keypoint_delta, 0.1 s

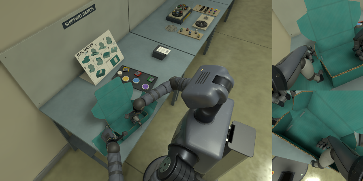R 1 1120 614, 33 88 -35, -62 48 62, 55, tips 15 11 125, 21 80 125, 4 83 124, -13 83 121, -28 85 109. L -163 1116 542, 16 89 43, 69 21 -69, 38, tips 15 -10 114, 15 -84 115, 6 -44 74, -10 -40 67, -21 -39 60. Base. Camera 1152, -1 77 63, 100 1 0

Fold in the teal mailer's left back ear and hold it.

R500509501508492496503500501t500501500i500506501m500504501r500499500 L519500534514496489518509483t500500500i500501500m500500500r500499500l500500500 B500500500
